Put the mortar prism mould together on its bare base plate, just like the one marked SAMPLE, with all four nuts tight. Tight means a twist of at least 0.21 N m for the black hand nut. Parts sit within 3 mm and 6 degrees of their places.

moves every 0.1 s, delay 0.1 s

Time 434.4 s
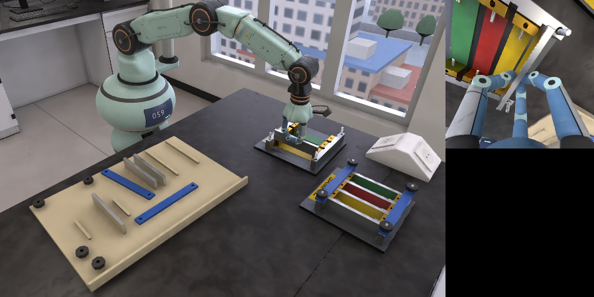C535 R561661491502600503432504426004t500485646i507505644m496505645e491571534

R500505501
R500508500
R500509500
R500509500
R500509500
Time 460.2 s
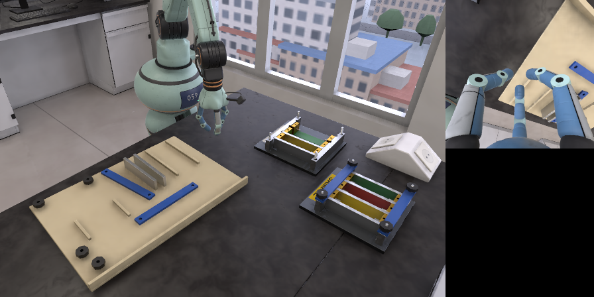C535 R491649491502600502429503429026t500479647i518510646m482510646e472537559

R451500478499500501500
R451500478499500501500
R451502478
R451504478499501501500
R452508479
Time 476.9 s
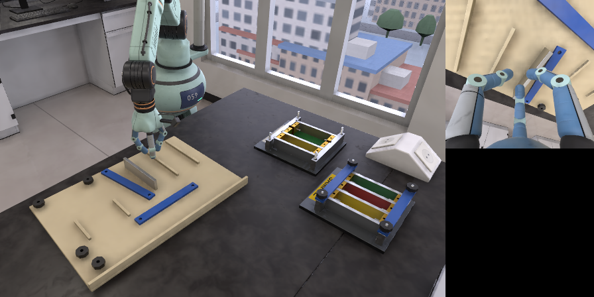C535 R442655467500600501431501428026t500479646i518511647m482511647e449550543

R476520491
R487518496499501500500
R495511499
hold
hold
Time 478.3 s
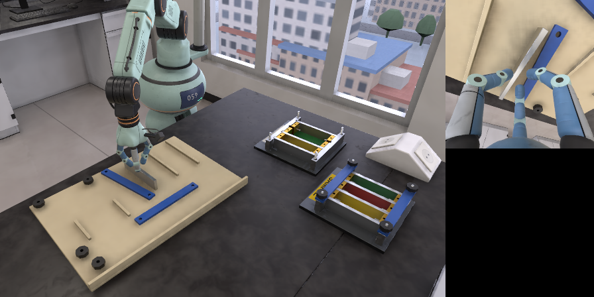C535 R433664464500600501430501429026t500479646i518511647m482511647e443559538

R500508501
R501511500
R501511500
R500509500
R500506500
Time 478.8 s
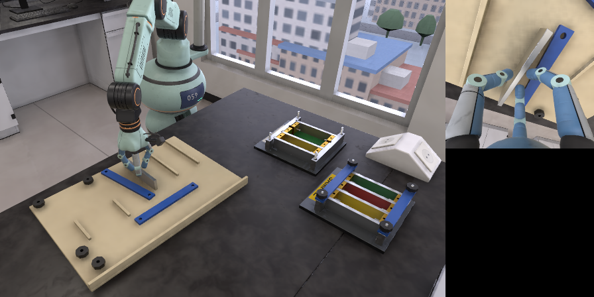C535 R433668464500600501430501429026t500479646i518511647m482511647e443561537

R500505500
R500504500
hold
hold
Rt500504500i496497500m504497500
hold
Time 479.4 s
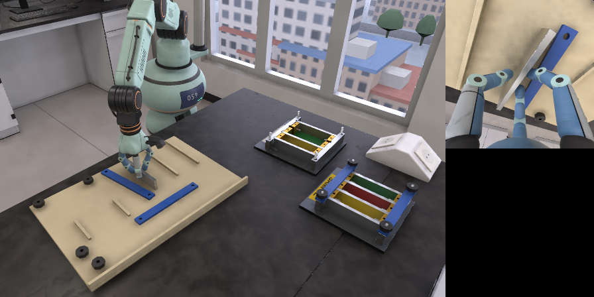C535 R433670464500600501430501429026t500479646i518511647m482511647e443563537

Rt500505500i496497500m505497500
Rt500505500i495497500m505497500
Ri495497500m505497500
Rt500499500i499500499m506496499
Rt500499500i501500499m506496499
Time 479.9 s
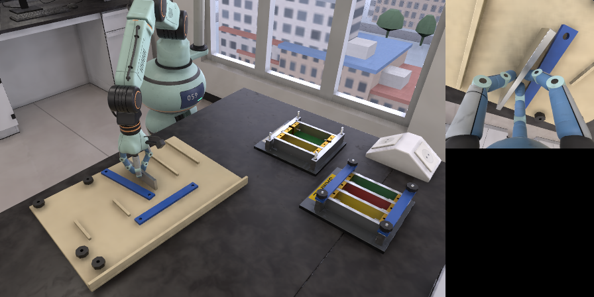C535 R433670464500600501430501429014t500485647i513508647m488508648e443563537

Rm506495499
Rm506496499
Rt500505498i495497498m506495496
Rt500514493i484491491m516489488
Rt500522488i475486483m524484479
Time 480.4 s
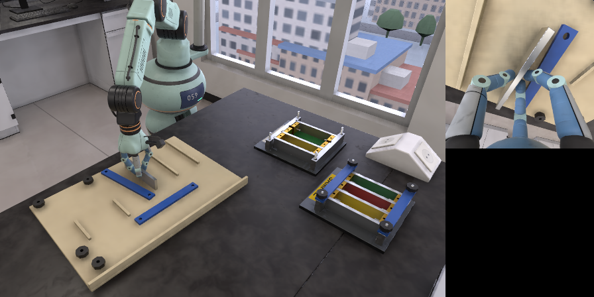C535 R433670464500600501430501429011t500483647i513508646m493506648e443563537

Rt500524486i477486482m524483478
hold
Ri479486483
hold
hold
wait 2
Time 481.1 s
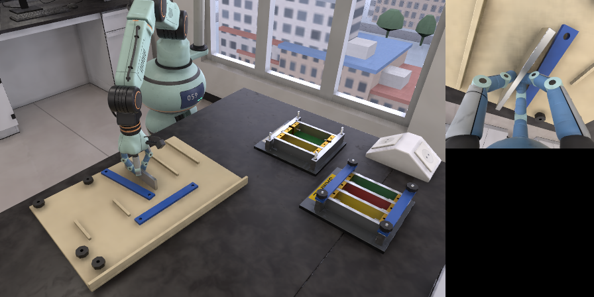C535 R433671464500600501430501429004t500485646i507506644m496505645e443563537

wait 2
R500497500
R500495500
R500493500
R500492500
R499491500
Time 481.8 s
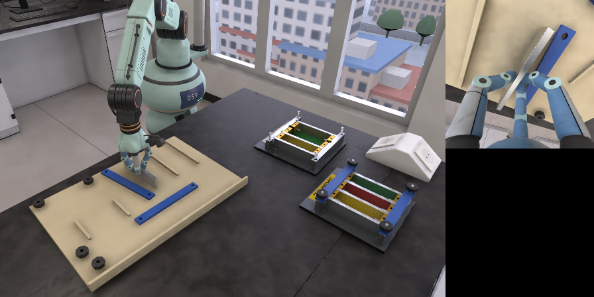C535 R433669464500600501430501429004t500485646i507505644m496505645e443562537

R499488500
R500487500
R501489501
R500493501
R500497500
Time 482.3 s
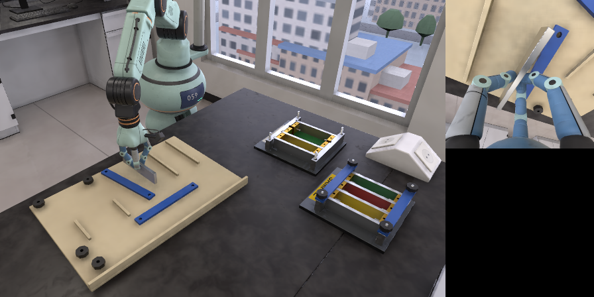C535 R433664464500600501430501429004t500485646i507505644m496505645e443559538

hold
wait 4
R500499501
hold
hold
hold
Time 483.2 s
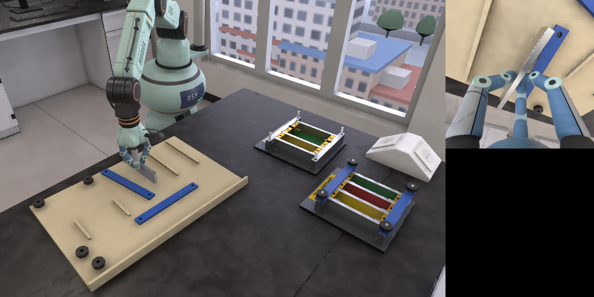C535 R433664464500600501430501429004t500485646i507505644m496505645e443559538

R500491500
R501483501
R505475502
R511471504
R524471508
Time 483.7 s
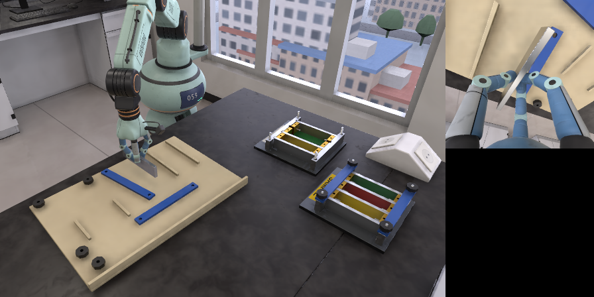C535 R435657465500600501430501429004t500485646i507505644m496505645e444556540

R536476512
R543483514501499500500
R544488515
R546493515
R546496515
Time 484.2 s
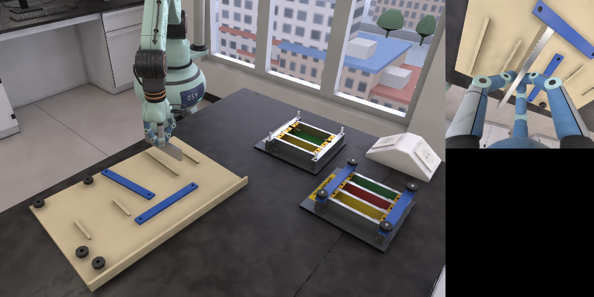C535 R455647471500600501431501428004t500485646i507505644m496505645e453546547

R545498515
R546498515501499499500
R546499515
R545499515
R545498515
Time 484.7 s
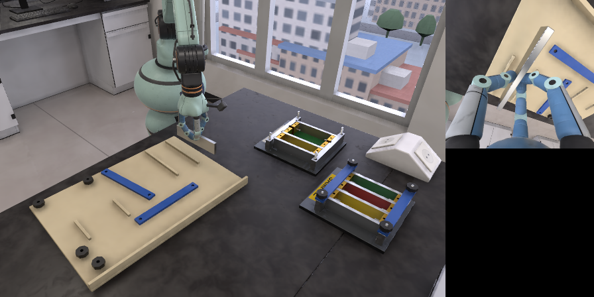C535 R480647479500600502431501428004t500485646i507505644m496505645e465542552

R546498515
R545498515501500499500
R545499515
R546499515
R546498515500499499500
